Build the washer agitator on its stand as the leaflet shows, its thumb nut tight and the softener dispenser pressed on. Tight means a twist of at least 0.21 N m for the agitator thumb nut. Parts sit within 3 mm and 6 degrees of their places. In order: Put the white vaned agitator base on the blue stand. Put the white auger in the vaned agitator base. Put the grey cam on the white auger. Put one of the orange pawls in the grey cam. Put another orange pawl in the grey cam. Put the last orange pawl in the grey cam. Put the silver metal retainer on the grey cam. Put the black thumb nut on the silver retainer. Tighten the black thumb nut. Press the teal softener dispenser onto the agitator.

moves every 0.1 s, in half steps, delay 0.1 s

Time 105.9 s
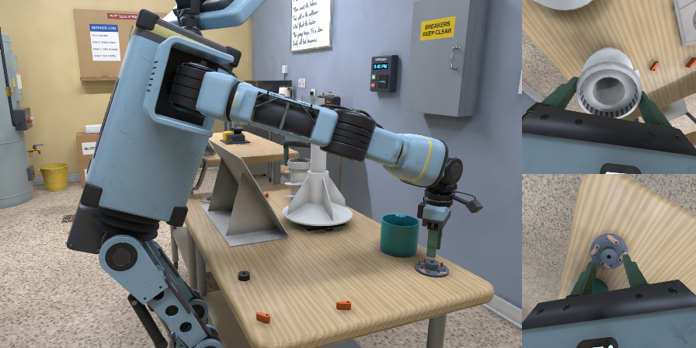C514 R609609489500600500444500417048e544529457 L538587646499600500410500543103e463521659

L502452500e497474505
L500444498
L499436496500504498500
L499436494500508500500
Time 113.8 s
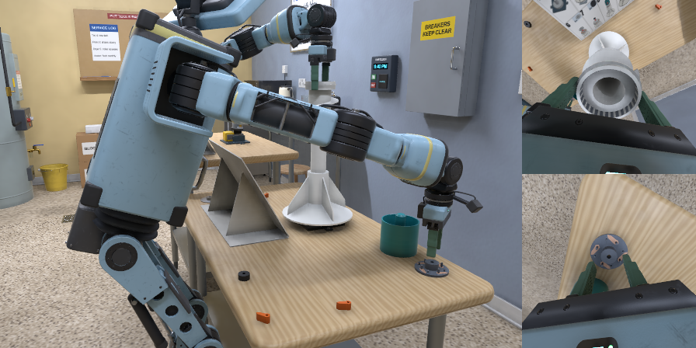C514 R609609489500600500444500417048e544529457 L547509580500600500541500591103e487470626

L502504502
L500508500
L500510500
L500512500
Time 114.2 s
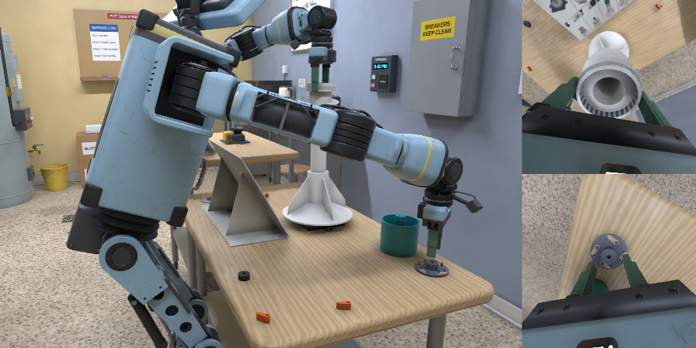C514 R609609489500600500444500417048e544529457 L547511580500600500541500591103e487471626

L500516500e499502504
L500522498
L500524498
L500530500
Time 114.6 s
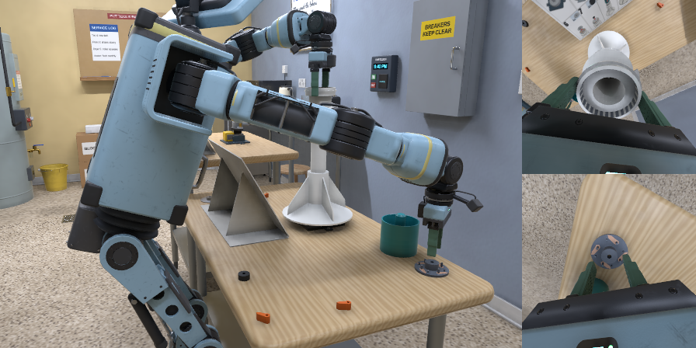C514 R609609489500600500444500417048e544528458 L547515580500600500542500591103e487472627

L500526500
L498528500
L498528500
L498528500
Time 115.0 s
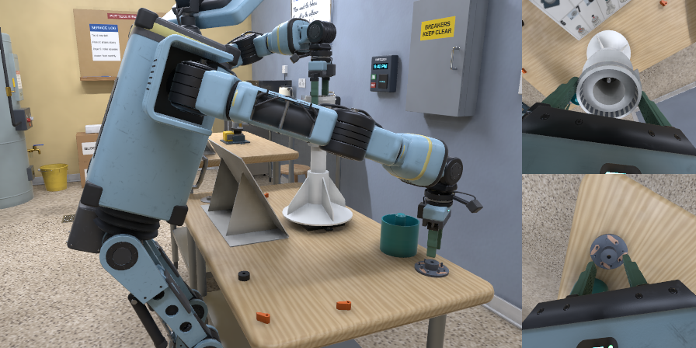C514 R609609489500600500444500417048e544528458 L547522580500600500541500591103e488475628

L500528502e501508506
L500530502
L502528502
L502528500
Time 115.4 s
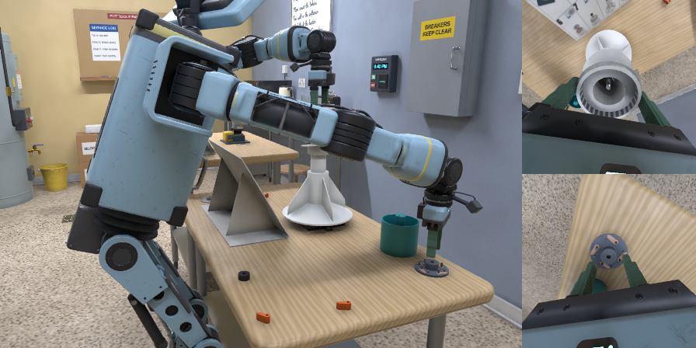C514 R609609489500600500444500417048e544529457 L547528580500600500542500591103e488478630

L500528500
L500528500
L500526500
L500524500
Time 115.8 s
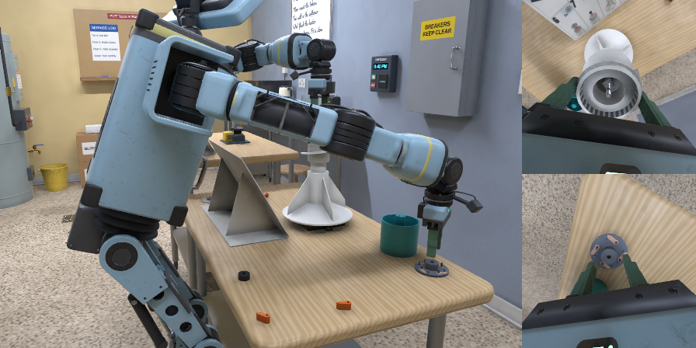C514 R609609489500600500444500417048e544528457 L547535580500600500541500591103e489481631

L500522500
L500518500e500502500
L500512500
L500506500
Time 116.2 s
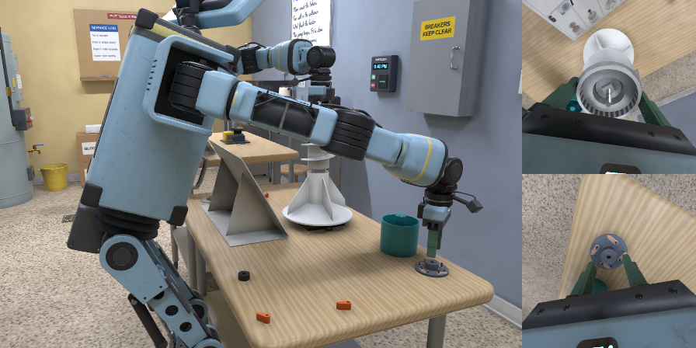C514 R610609489500600500444500417048e544528458 L547539580500600500541500591103e489483631

L498506500
hold
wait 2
L500500500
L500502500
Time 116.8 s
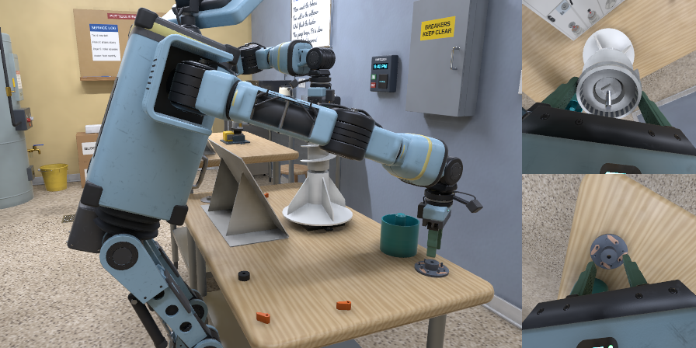C514 R609609489500600500444500417048e544528458 L547541580500600500541500591103e489483631

L500504500
L500506500
L500508498
L500508498
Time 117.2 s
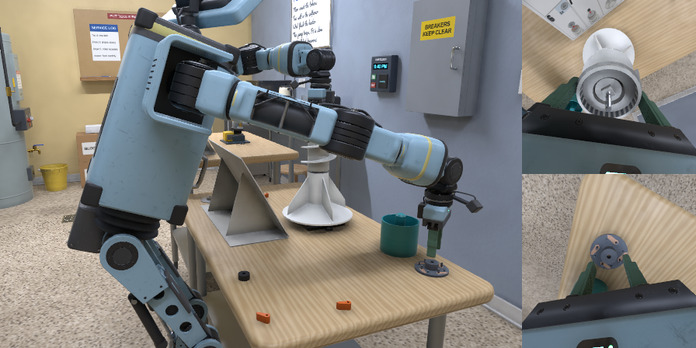C514 R609609489500600500444500417048e544528458 L547542580500600500541500591103e490484631

L500506498
L500506500
L500506500
L500508500
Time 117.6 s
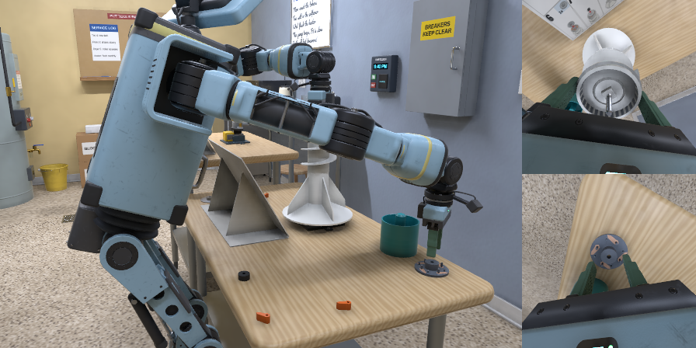C514 R609609489500600500444500417048e544528458 L547543580500600500541500591103e490485631

hold
L500510500
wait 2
L500508500500500500514
L500506500
L500500500
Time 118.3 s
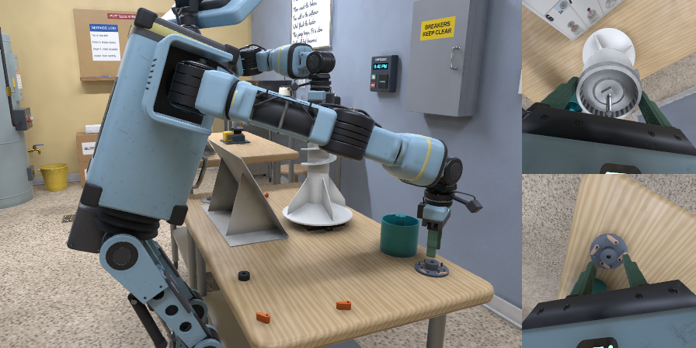C514 R609609489500600500444500417048e544528458 L547544580500600500541500591110e490485631

hold
hold
hold
hold
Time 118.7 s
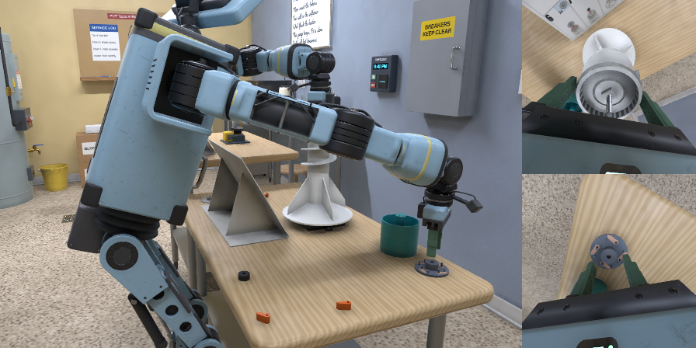C514 R609609489500600500444500417048e544528458 L547544580500600500541500591110e490485631

hold
L500492500
L500482500
L500466500
L500454498
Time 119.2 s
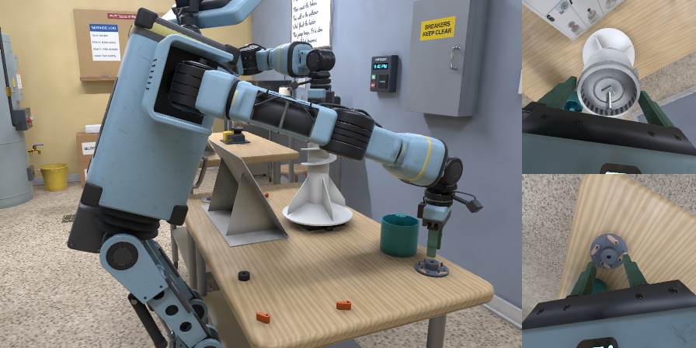C514 R609609489500600500444500417048e544528458 L547541580500600500541500591110e490484631

L500436500e494466493
L497428507500502500495
L487436523500508500500
L474446541500516500489
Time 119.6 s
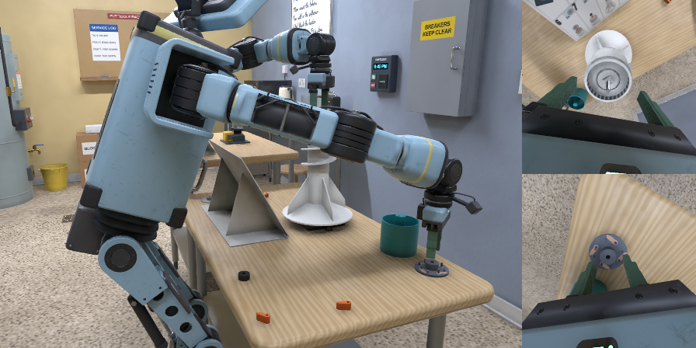C514 R609609489500600500444500417048e544529456 L546527581500600500543500590105e488479630

L460478562500524502500e460492550
L455500573500528500492
L455508575500530500500
L455508575500532502493
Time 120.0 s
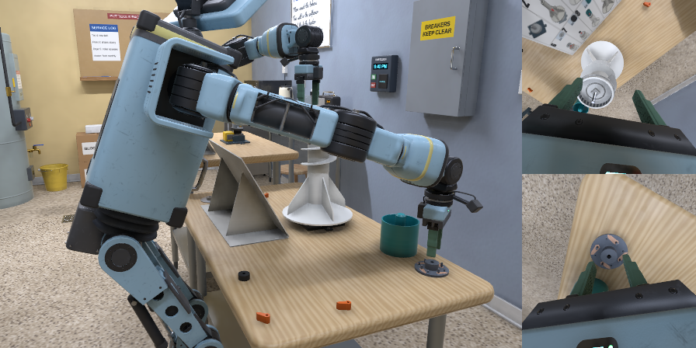C514 R609609489500600500444500417048e544529457 L538523594501600500558500581090e480477641

L453510576500534502500e441514558
L453516576500534500491
L455522573500534500500
L456532571500534502493
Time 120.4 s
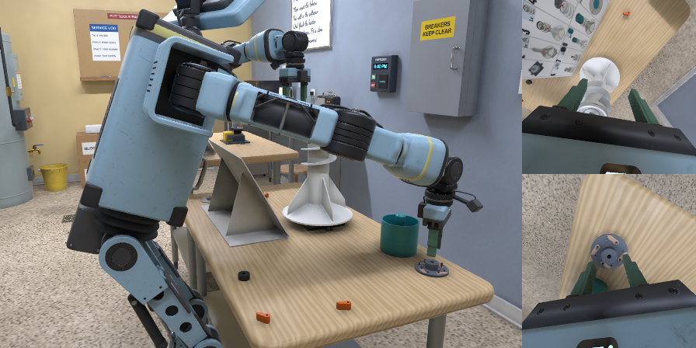C514 R609609489500600500444500417048e544528457 L528526611501600500577500564074e467480654

L461536566500534502500
L466542559500534500495e450526532
L470546550500534500500
L473548543500536500494
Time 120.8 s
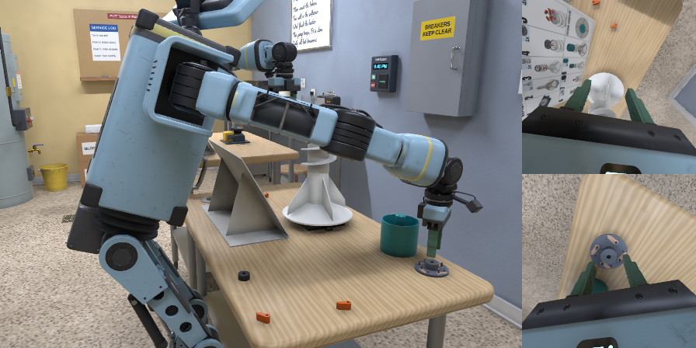C514 R609609489500600500444500417048e544528457 L520534624500600500591500542062e455487663

L474552539500536502500
L475550534502534500495
L476556532500534500500
L478560529500536500494
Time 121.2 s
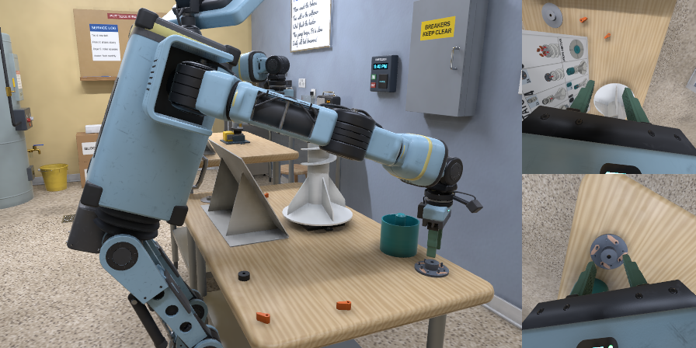C514 R609609489500600500444500417048e544528458 L514545632500600500599500516051e447494667

L480562529500536500500
L482564529500534500495e472520510
L482566529500534500500
L480566529500536500494
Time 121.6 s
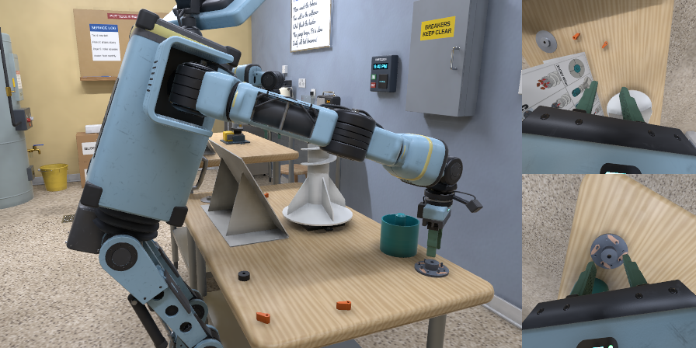C514 R609609489500600500444500417048e544529457 L510559639500600500599500490040e440499670

L479564527500536498500
L479568525500534500495
L482568522502534500500
L488568519502534500497
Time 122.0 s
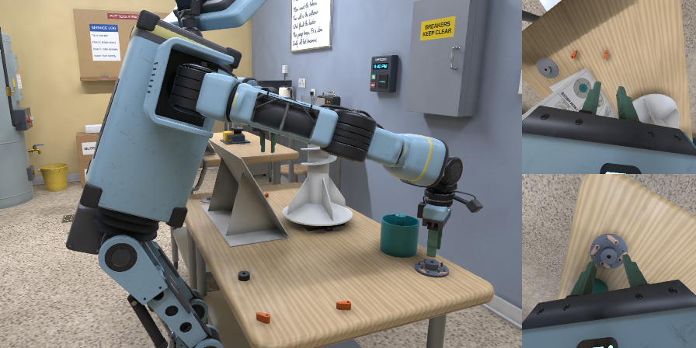C514 R609609489500600500444500417048e544529457 L506574645500600500593500464029e435505671

L489574517500528500500e496516499
L489576515500520500500
L490578512500512500500
L490584508
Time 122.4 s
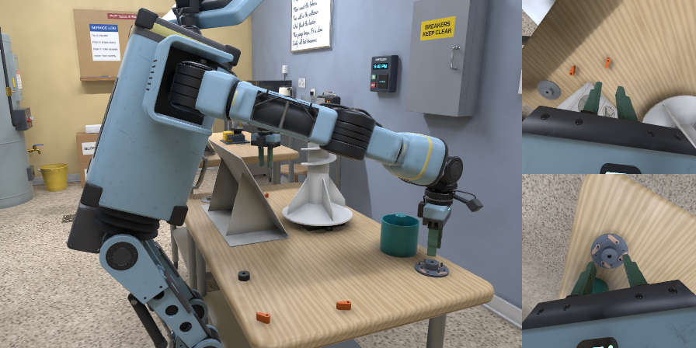C514 R609609489500600500444500417048e544528458 L503590648499600500585501447026e434509671

L495574507500500498500
L497566505
L499558504
L500550502e520514496
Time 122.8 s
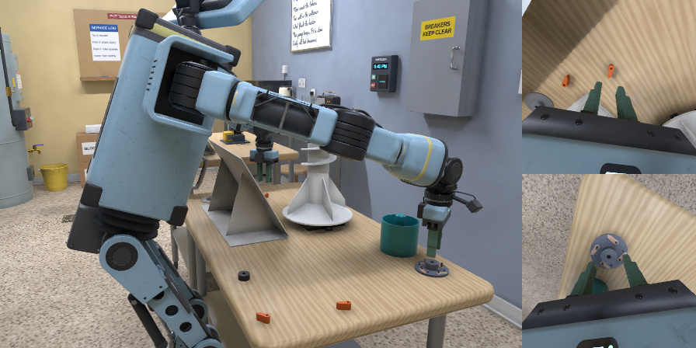C514 R609609489500600500444500417048e544528458 L502607650500600500584500446026e437517670

L502540500
L500530500
L500520500
L500512500
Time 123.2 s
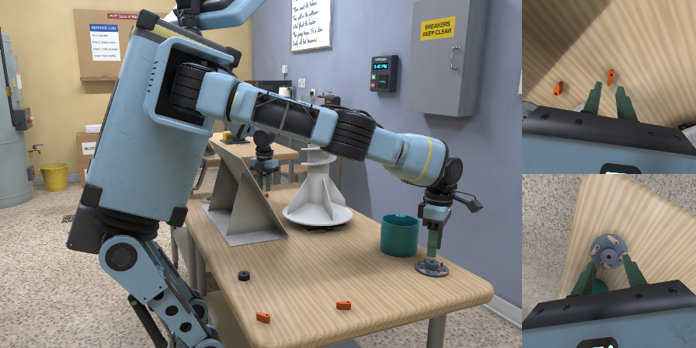C514 R610609489500600500444500417048e544529457 L502614650500600500584500446026e439518669

L502504500
L500502500
hold
hold
R500504500
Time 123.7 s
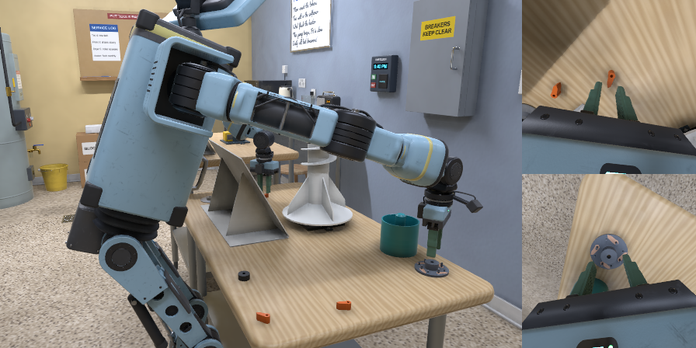C514 R609609489500600500444500417048e544529457 L502615650500600500584500446026e440519669

R500508500500500500503
R500514500
R500520500500498500493
R498524500
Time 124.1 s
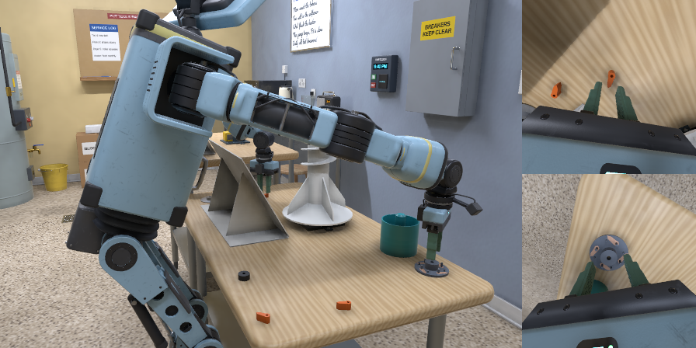C514 R609611489500600500444500417051e544530458 L502615650500600500584500446026e440519669

R498526502
R500524502
R500520500
R500514498500498500500
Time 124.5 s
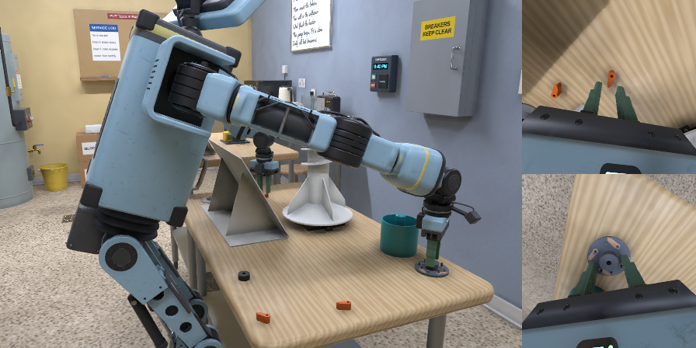C514 R609617489500600500445500417044e543533462 L502615650500600500584500446026e440519669

R498512498500498500503
R500508500
R500504500
R500502500500500500496
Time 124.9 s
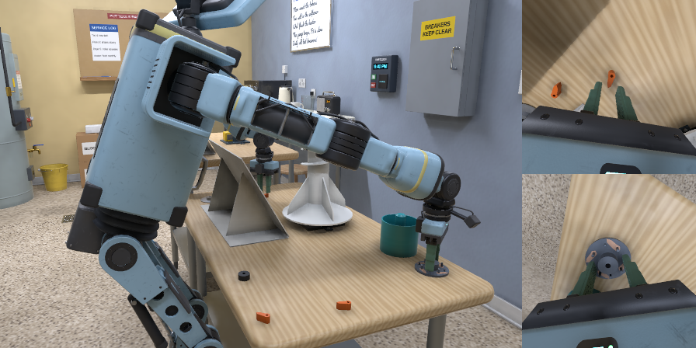C514 R609619489500600500446500416047e543534463 L502615650500600500584500446026e440519669

R500502500500500500460
R500502500500500500460
R500502500500500500467
hold
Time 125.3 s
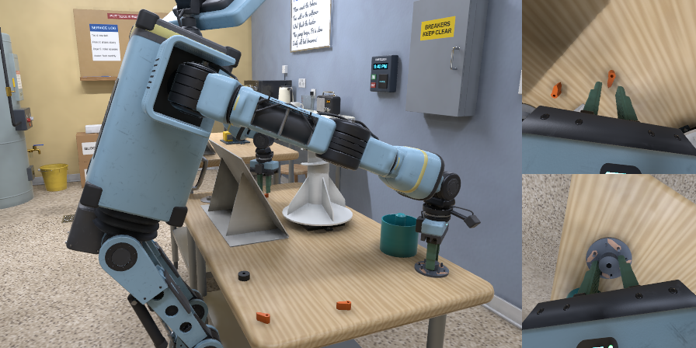C514 R609619489500600500446500416033e543534463 L502615650500600500584500446026e440519669

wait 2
R500496500
R500488500
R502472500
R500458500
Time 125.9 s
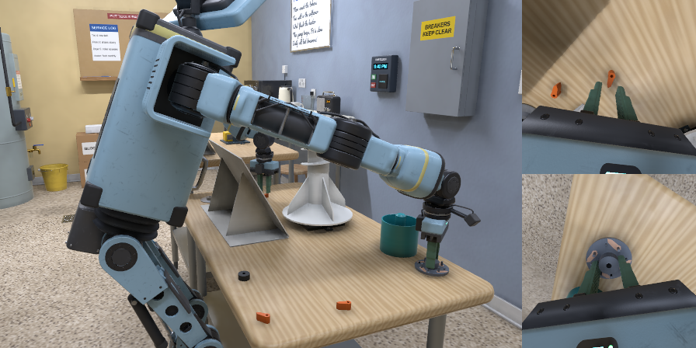C514 R609617489500600500446500416033e543533462 L502615650500600500584500446026e440519669

R500444500
R500432500
R498422502
R499414504
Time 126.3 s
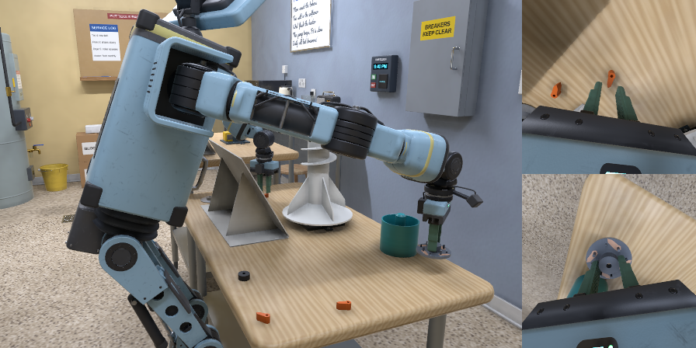C514 R609604489500600500446500416033e544527455 L502615650500600500584500446026e440519669

R497410507
R494412510
R491414514
R486414521
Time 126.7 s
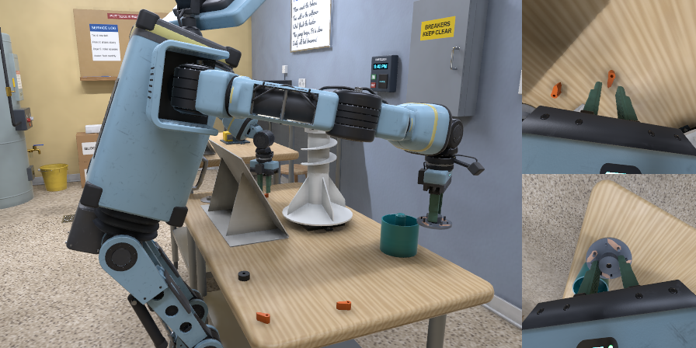C514 R608585491500600500445500416033e545518449 L502615650500600500584500446026e440519669

R481416527
R476420532500498500500
R474422541500496500500
R473426545
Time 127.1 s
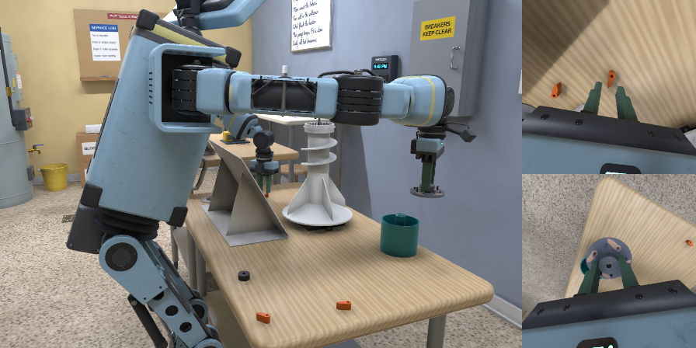C514 R604567497501600500446500416033e545510447 L502615650500600500584500446026e440519669

R468432550500496502500
R465434555
R465438557500496500500e506466525
R464442559500496500500
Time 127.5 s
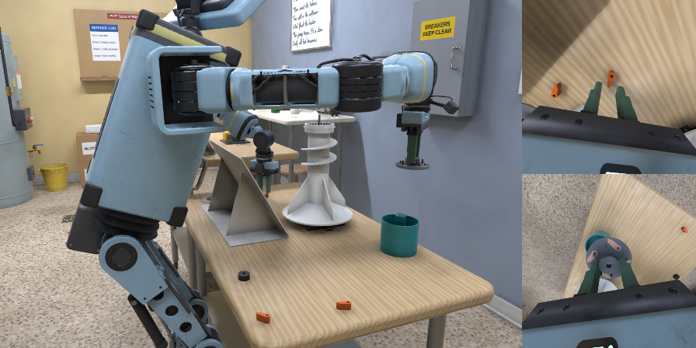C514 R597552508500600500448500414033e546504450 L502615650500600500584500446026e440519669

R464444561
R462444562500496502500
R464444561500496500500
R460446562500496500500
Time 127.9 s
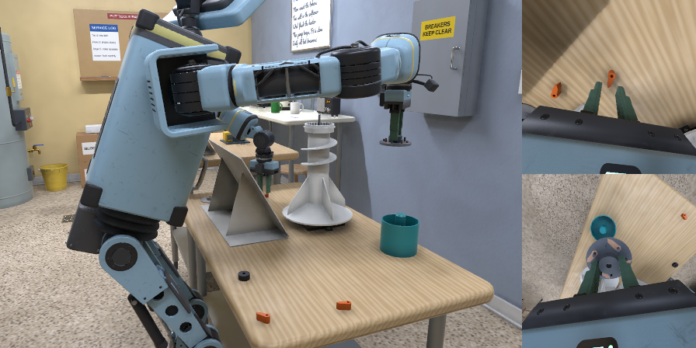C514 R589539522500600500451500413033e547497457 L502615650500600500584500446026e440519669

R457448565
R455454567500496500500
R455460567
R455464567500496500500
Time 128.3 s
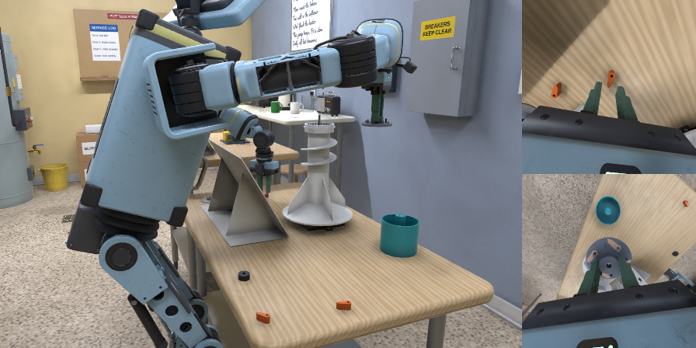C514 R580529536500600500453500412033e547491467 L502615650500600500584500446026e440519669

R454468570
R452474570500498500500
R450482570500498500500
R450488570500496500500e488484556
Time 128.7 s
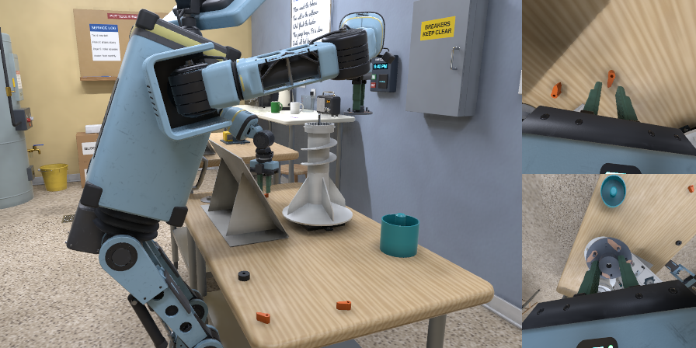C514 R569522551500600500455500411033e546487478 L502615650500600500584500446026e440519669

R453494564
R454498559
R458498552502498500500
R461502547
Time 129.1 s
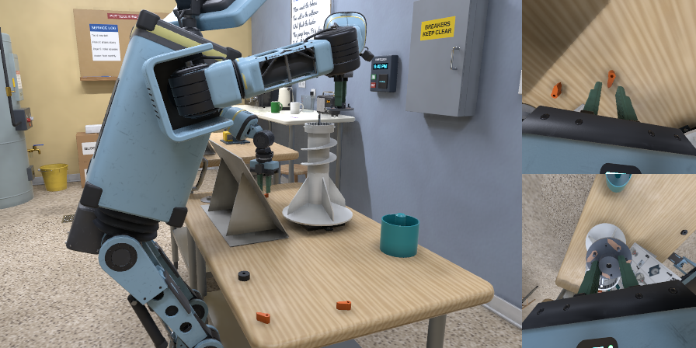C514 R559521565500600500456500410033e543485490 L502615650500600500584500446026e439519669

R464502543
R466502540500498500500
R469500537
R474500532
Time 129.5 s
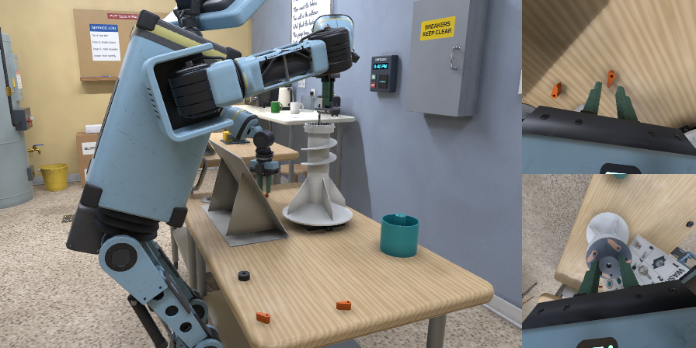C514 R551522574500600500458500409033e541484499 L502615650500600500584500446026e440519669

R479502527
R484506522500498500500
R491510514
R495514507
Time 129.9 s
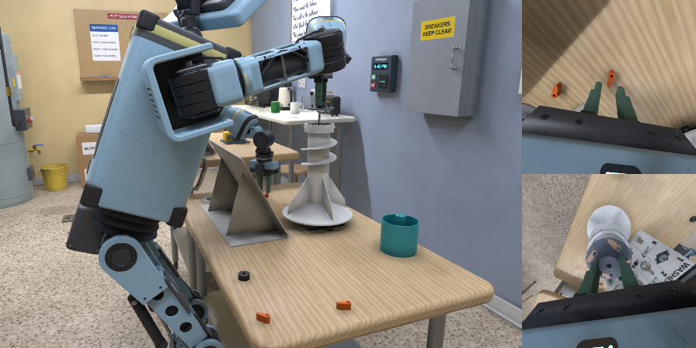C514 R547523580500600500459500409033e538485505 L502615650500600500584500446026e440519669

R498512500
R500508500
hold
R500502500
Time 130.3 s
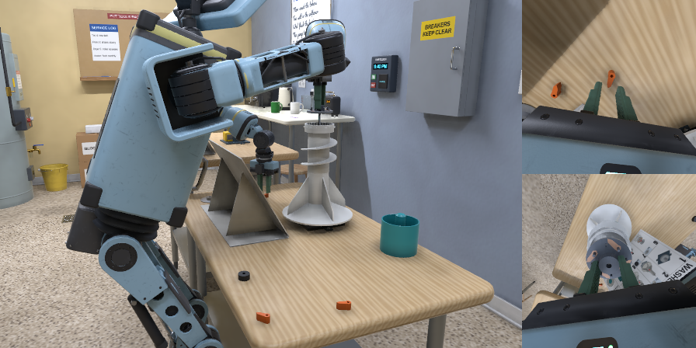C514 R547525580500600500458500409033e538485505 L502615650500600500584500446026e440519669

hold
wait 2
R502502500
R502506500
R500508500500502502500
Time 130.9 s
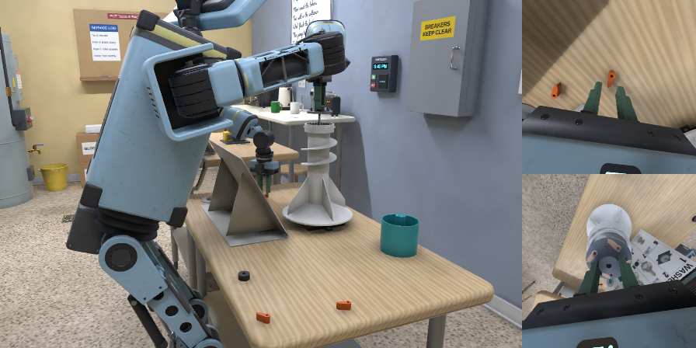C514 R547525580500600500459500409033e539486505 L502615650500600500584500446026e440519669

R500508498
R500510498500500500500
R500510498
R500510500
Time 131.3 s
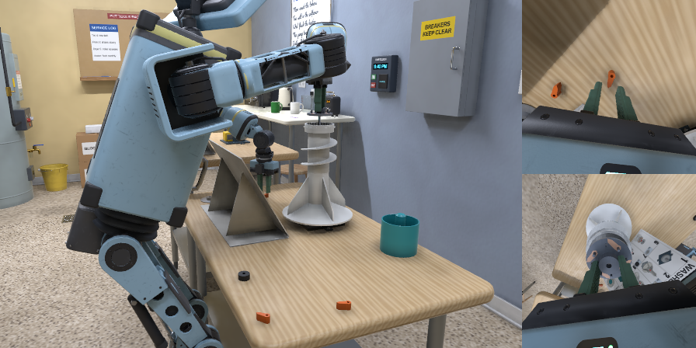C514 R547527580500600500458500409033e539487504 L502615650500600500584500446026e440519669

R500508500
R500508500
hold
R500502500
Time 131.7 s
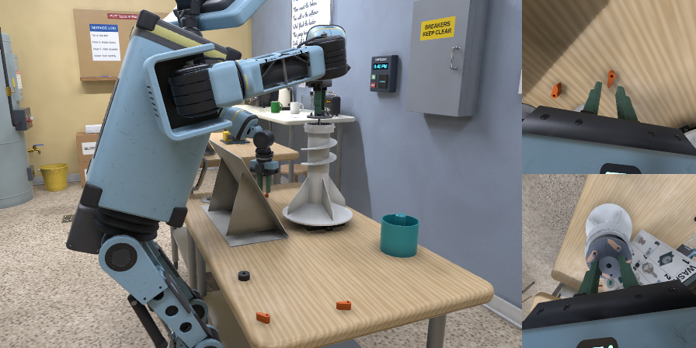C514 R547529580500600500458500409033e539488504 L502615650500600500584500446026e440519669

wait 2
R500502500
R500504500
R500506500
R500508500
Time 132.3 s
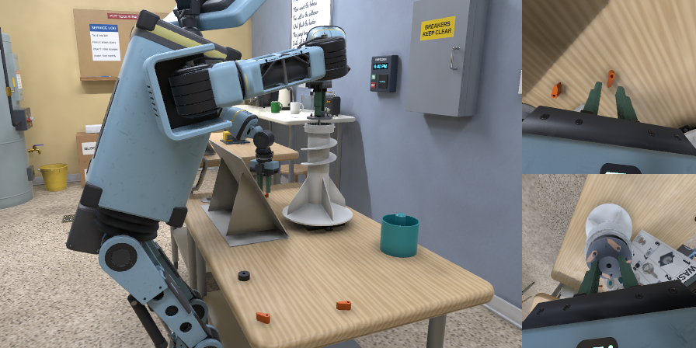C514 R547530580500600500458500409033e539488504 L502615650500600500584500446026e440519669

R500510500
R502512500
R502514500
R500514500
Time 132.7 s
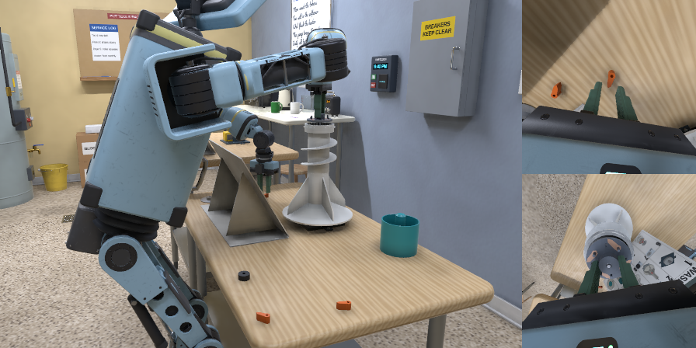C514 R547532580500600500458500409033e540489504 L502615650500600500584500446026e440519669

R502512500
R502510500
R500510500
R500508500
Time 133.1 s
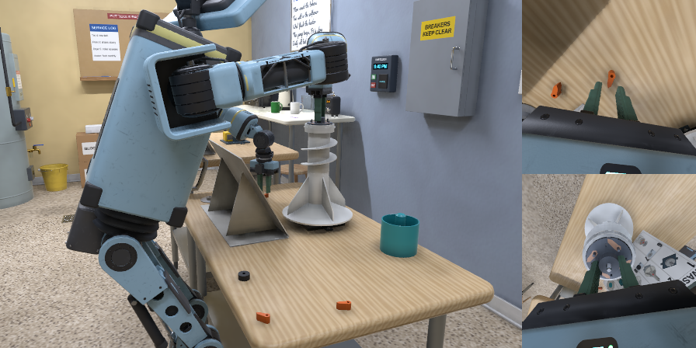C514 R547534580500600500458500409033e540491504 L502615650500600500584500446026e440519669

R500506500
R500506500
hold
hold
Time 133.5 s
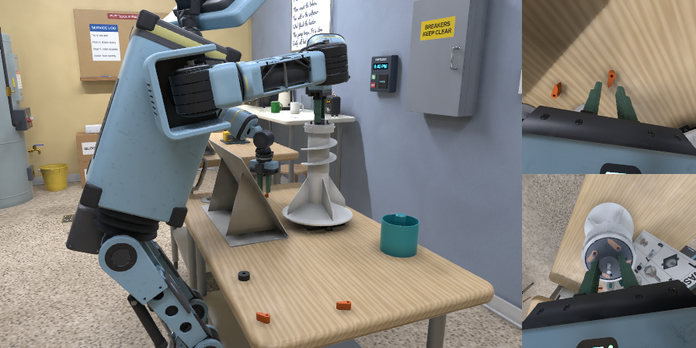C514 R547536580500600500458500409033e540492504 L502615650500600500584500446026e440519669

hold
R500502500
hold
R502504500
R502504500
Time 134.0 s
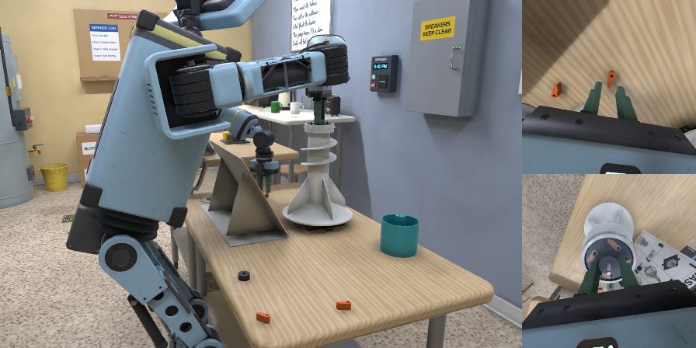C514 R547536580500600500458500409033e540492504 L502615650500600500584500446026e440519669

R502506498
hold
R502504500
hold
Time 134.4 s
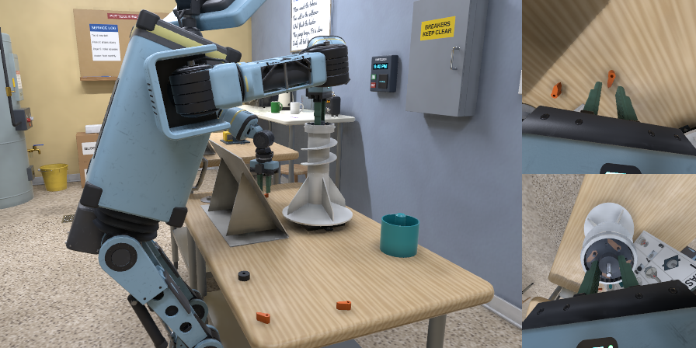C514 R547537580500600500458500409033e541492503 L502615650500600500584500446026e440519669

hold
R500502500500500500515
R500500500500500500510
hold
hold
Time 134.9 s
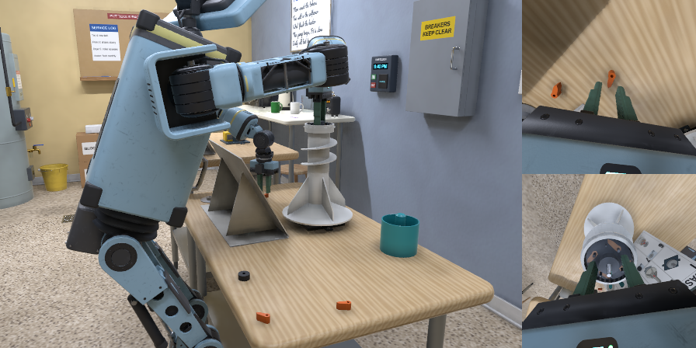C514 R547537580500600500458500409046e541492503 L502615650500600500584500446026e440519669

hold
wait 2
R500492500
R500482500
R500468500
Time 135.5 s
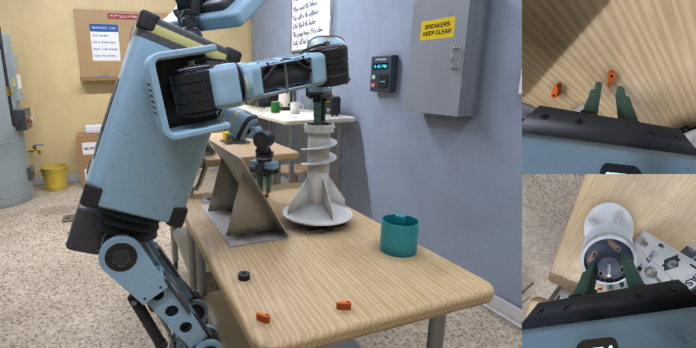C514 R547537580500600500458500409043e541492503 L502615650500600500584500446026e440519669

R502456500
R501440494
R499434486500504500500
R497454470500518500500
